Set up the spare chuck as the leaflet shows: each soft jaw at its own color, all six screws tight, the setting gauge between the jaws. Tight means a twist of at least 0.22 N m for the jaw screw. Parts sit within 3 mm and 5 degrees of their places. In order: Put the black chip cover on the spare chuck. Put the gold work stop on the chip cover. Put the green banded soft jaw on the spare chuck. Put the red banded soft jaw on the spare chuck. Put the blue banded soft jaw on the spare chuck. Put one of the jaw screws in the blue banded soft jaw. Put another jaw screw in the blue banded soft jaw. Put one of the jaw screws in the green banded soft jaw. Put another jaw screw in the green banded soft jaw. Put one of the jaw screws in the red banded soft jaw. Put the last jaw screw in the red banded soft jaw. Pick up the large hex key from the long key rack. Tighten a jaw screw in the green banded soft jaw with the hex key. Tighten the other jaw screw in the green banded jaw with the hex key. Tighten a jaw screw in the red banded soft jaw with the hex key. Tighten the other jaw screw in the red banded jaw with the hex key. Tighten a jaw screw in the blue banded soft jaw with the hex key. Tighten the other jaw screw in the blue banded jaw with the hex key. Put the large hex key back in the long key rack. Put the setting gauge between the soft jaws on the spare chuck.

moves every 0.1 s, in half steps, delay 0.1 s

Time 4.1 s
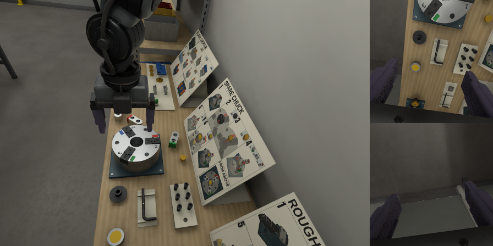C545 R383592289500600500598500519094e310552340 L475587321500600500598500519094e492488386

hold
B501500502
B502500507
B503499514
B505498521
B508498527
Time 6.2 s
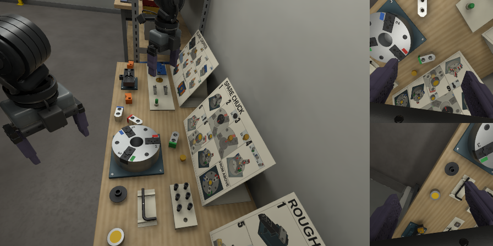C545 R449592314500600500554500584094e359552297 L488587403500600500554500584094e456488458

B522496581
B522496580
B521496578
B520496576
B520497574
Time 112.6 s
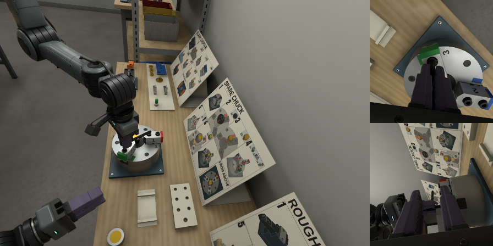C545 R460631300576500565500600500028e367561239 L467629341502600501438501578007e393578394

L500500497503536497500
L500500497503536497500
L500500497503534497500
L501500499503524500500
hold
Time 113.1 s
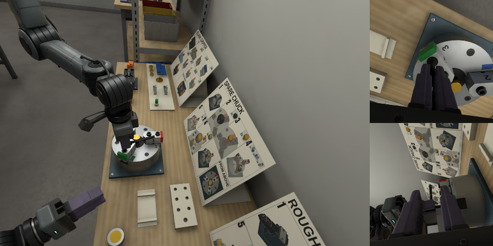C545 R460631300576500565500600500028e367561239 L467629340505600501463501593008e394578395

L500500500
hold
L500500500500500500500
L500500500500484500500
L499500501500470500500
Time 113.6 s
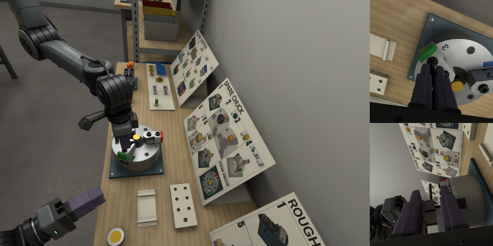C545 R461631300576500565500600500028e367561239 L467629340505600502457500590008e394578395

L499494501500476500500
L501486501
L501480504501496501500
L505476512500492500500
L513478526500482500500
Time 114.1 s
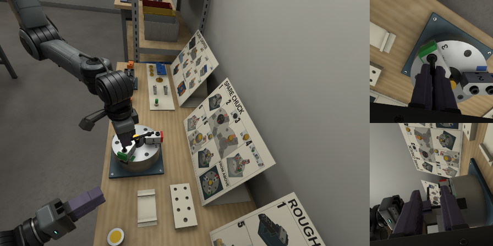C545 R461631300576500565500600500028e367561239 L468625341505600502448500585007e394578395

R500500500 L518484538500474500500
L518490538500480500500
L513498529501488501500
L508502515
L504500504
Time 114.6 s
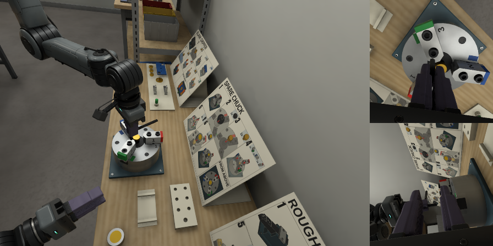C545 R461631300576500565500600500028e367561239 L471623349503600503436500577007e394578396

hold
hold
L492508494
L485516489
L488516492
L497510497499500499500
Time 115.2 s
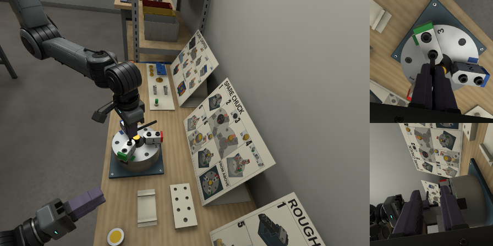C545 R460631300576500565500600500028e367561239 L469625348503600503436500577007e393578397

L501508499
L500508500
L499506501
hold
L500500500
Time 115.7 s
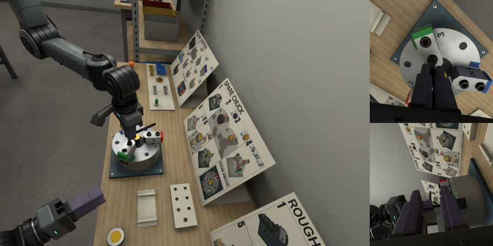C545 R461631300576500565500600500028e367561239 L469627348504600503436501577007e393578398

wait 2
L500504500
L500506500500500500511
hold
L500500500
hold
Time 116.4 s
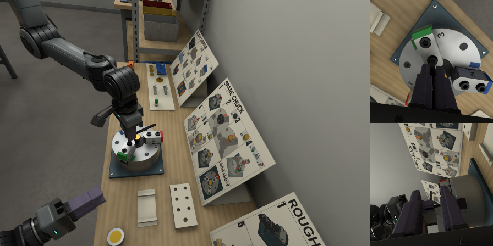C545 R461631300576500565500600500028e367561239 L469627348504600503436501577007e393578398

hold
hold
hold
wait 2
L465500470507500499500
L434502454513500496500
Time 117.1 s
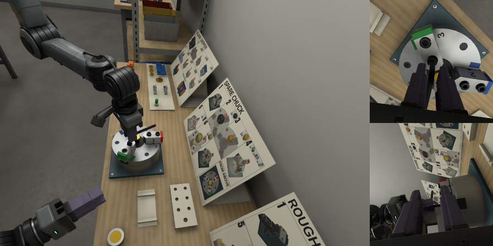C545 R461631300576500565500600500028e367561239 L464627344505600506436498577018e393578399

L446504509513500496500
L484502574509498498500
L536500584504498499500
L577500552
L591500493
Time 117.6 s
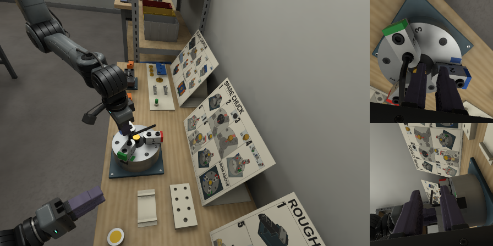C545 R460631301576500565500600500028e367561240 L468628357507599512435495576018e393578406

L578498446500498500500
L532498417
L480500410500498497500
L431502441
L406500485
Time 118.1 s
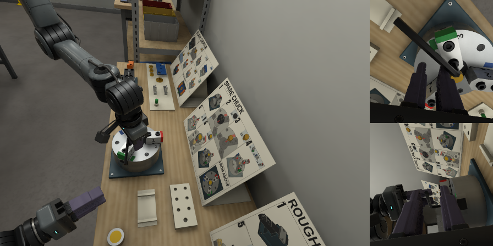C545 R461631300576500565500600500028e367561239 L471628338507599512434496575018e403576397

L419502541500498500500
L452502581e435508559
L510502591
L559502574
L589500524500498500500
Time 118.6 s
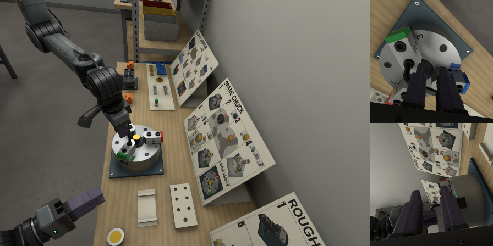C545 R460631300576500565500600500028e367561239 L465628356507599512433496574018e392578407

L591498472500496500500
L555498426
L507500407
L451502423
L416500460500498500500
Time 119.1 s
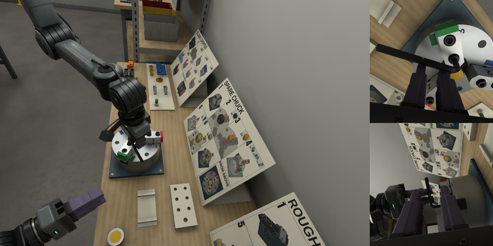C545 R461631300576500565500600500028e367561239 L473628339507599512432496573018e404576396

L410502517
L430502563500498500500
L481502590
L535500587500498500500
L577500546
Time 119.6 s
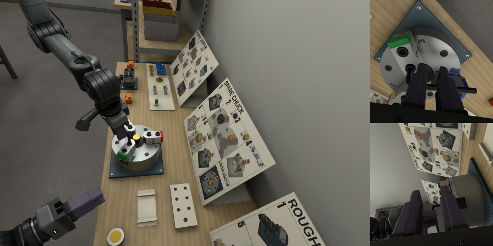C545 R460631300576500565500600500028e367561239 L465629356507599512430496572018e392578408

L592500500500498500500
L573498447
L537498413
L479500411499498499500
L431502436
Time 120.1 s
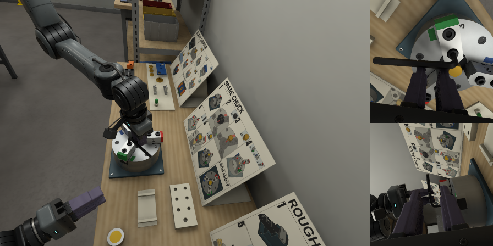C545 R461631300576500565500600500028e367561239 L476628341507599512429496571018e405575396

L407502490500498500500
L414502542
L456502580
L507502594500498500500
L559500568
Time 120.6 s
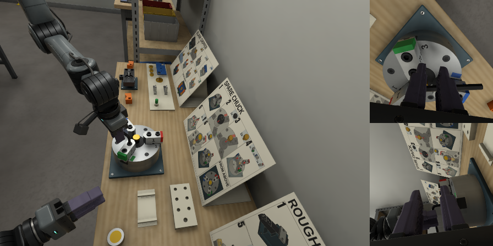C545 R460631300576500565500600500028e367561239 L461629352507599512429497570018e392577409

L591500529500498500500
L589498470500498500500
L560498427
L504500410
L452500420499498499500
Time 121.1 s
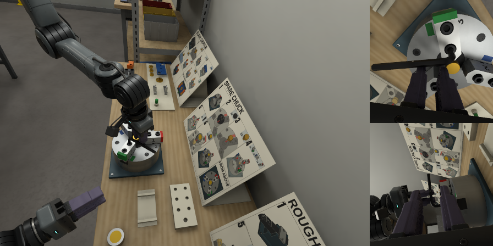C545 R461631300576500565500600500028e367561239 L477629343507599512428496569019e405575397

L417502465
L407502514500498500500
L435502565
L477502591500498500500
L536500581496498501500
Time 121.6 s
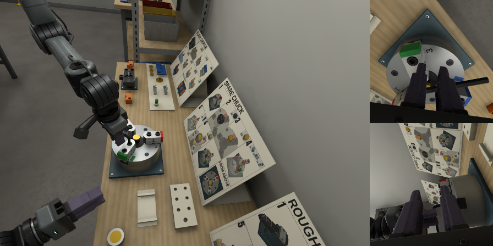C545 R460631300576500565500600500028e367561239 L461629353507599512426497568019e393577409

L571500557493498504500
L552500528
L518500508
hold
L500500500500500500500
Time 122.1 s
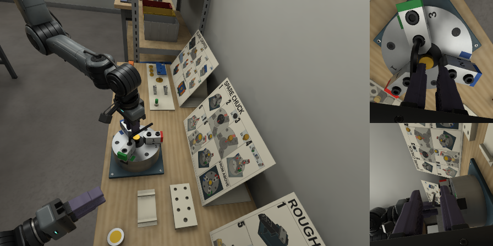C545 R460631300576500565500600500028e367561239 L470629358505599509426498567018e393578405

L503500500
hold
hold
hold
L497480503
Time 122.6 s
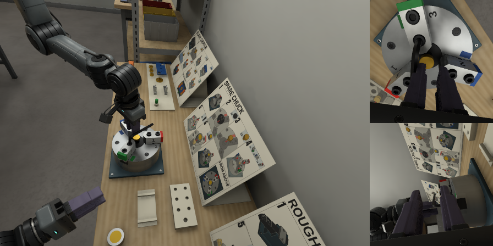C545 R461631300576500565500600500028e367561239 L470629358505600509426498567018e393578405

L493464501499500501506e492502494
L498472477494500505500e494502470
L502490452490500507500
L504504451488500505500
L500514467491500505500
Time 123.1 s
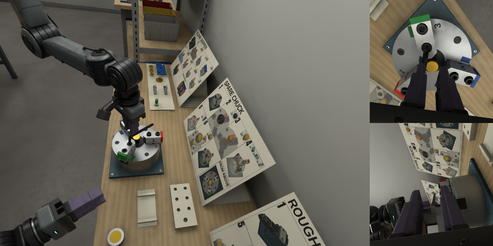C545 R461631300576500565500600500028e367561239 L470624350502600502426500567025e392578397

L498522483
L500524494499500501476
L500516500
L500506500
hold
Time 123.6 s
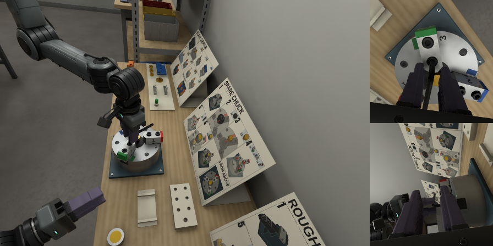C545 R460631300576500565500600500028e367561239 L470629348500600500426500567021e392578395

hold
hold
hold
hold
L500500500500516497500
L501500499502530496500
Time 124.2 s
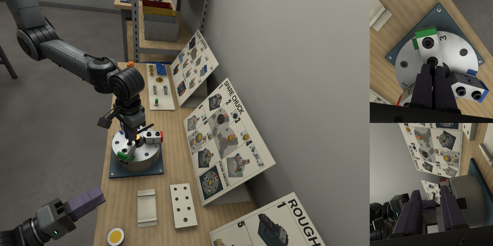C545 R461631300576500565500600500028e367561239 L470629348500600500429500571007e392578395

L501500499502534496500
L500500497500534497500
L500500497501534499500
L500500497503536497500
L500500497503536497500
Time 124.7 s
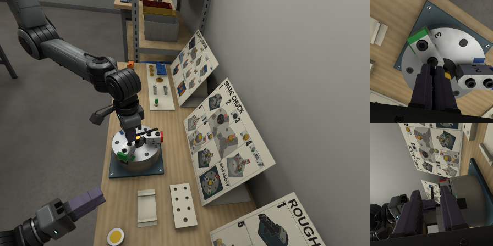C545 R460631300576500565500600500028e367561239 L470629348504600501455501589007e392578397

L501500499501534499500
L500500500501524499500
hold
hold
L500500500501484501500
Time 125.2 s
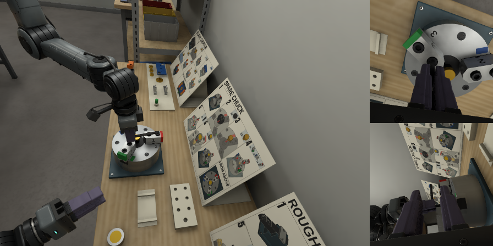C545 R461631300576500565500600500028e367561239 L470629347506600501469501595008e392578397

L500500500501468501500
L500494500501476501500
L501486501
L510478508500498500500
L523472517500496500500
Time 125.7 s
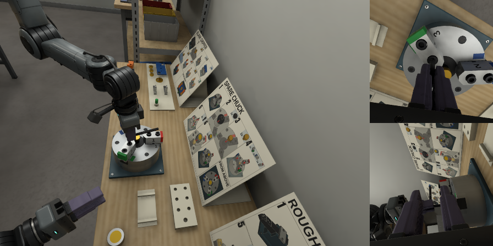C545 R460631300576500565500600500028e367561239 L470626348504600502454500589007e393578397

L548474532500486500500
L569480543500478500500
L578488551500476500500
L577498549501478499500
L562504541501484499500
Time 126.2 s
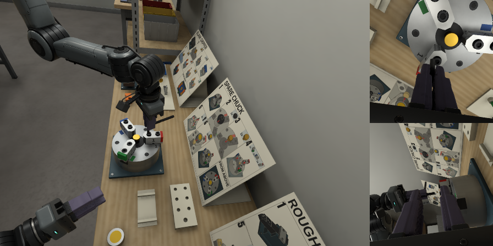C545 R461631300576500565500600500028e367561239 L488622360504600503439500579007e404576395

L542506529
L521504514499498499500
hold
hold
hold
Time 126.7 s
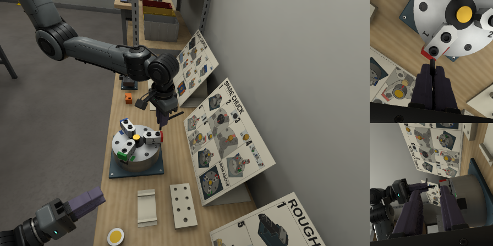C545 R460631300576500565500600500028e367561239 L494623364504600503436500577007e407575394

hold
L492508494500498500500
L486516488500496500500
L489516491
L497510497
L500508500
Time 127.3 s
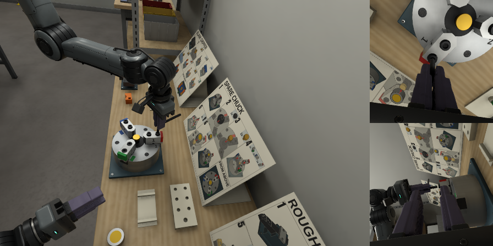C545 R460631300576500565500600500028e367561239 L492625362504600503435500576007e406575395

L500508500
hold
hold
hold
L500504500
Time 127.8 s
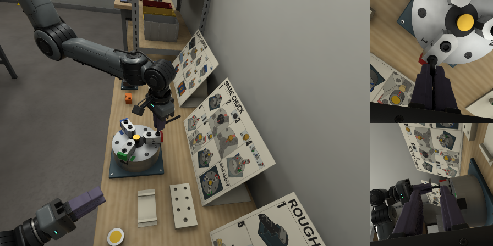C545 R461631300576500565500600500028e367561239 L492627362504600503434500576007e406575395

L500506500501500501510
hold
L500500500500500500500
hold
hold
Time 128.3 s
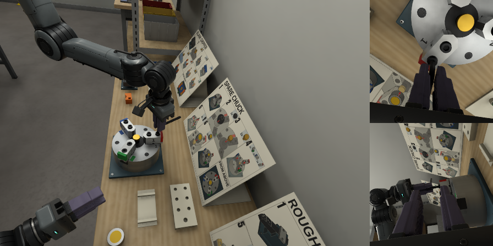C545 R460631300576500565500600500028e367561239 L492627362504600503435500576017e406575395

L500498500
hold
L500500500
hold
hold
L465502470506500497500
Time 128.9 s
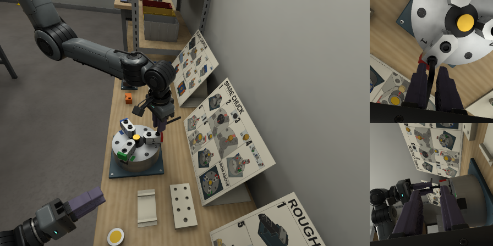C545 R461631300576500565500600500028e367561239 L492627362504600503435500576017e406575395

L436504453511500498500
L444504507511500498500
L482500573510498496500
L534500585
L575502553501498499500
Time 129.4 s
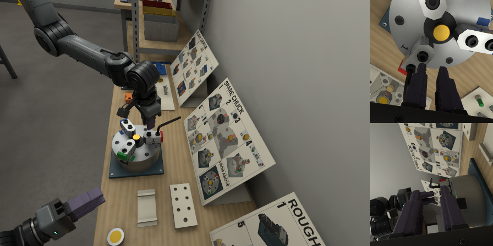C545 R460631301576500565500600500028e367561239 L485628369507599512434495575017e402576404

L591500496
L578498449500498500500
L534498415
L482500408
L432502440
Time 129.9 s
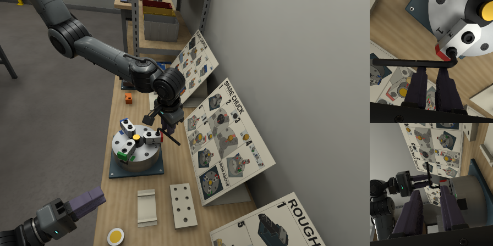C545 R461631300576500565500600500028e367561239 L498628355507599513433495574017e416572394

L407502484499498499500
L417502540
L449502581500498500500
L507502591
L557502575
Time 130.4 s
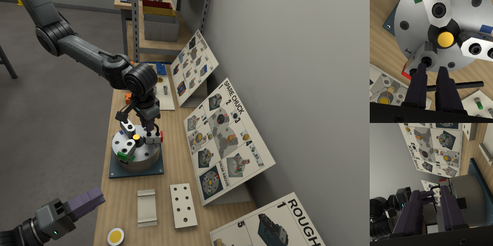C545 R460631300576500565500600500028e367561239 L483628366508599512432496573018e401576405

L588500526500498500500
L590498475500496500500
L556498428
L510498407
L453502424
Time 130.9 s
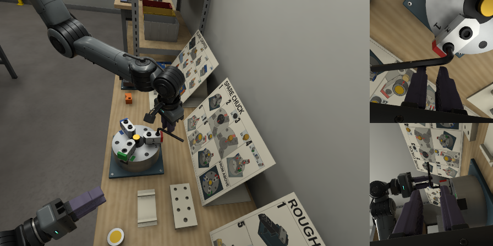C545 R461631300576500565500600500028e367561239 L500628357507599512430496572018e416571394

L416502458500498500500
L410502514
L432500562
L479502590500498500500
L531502588
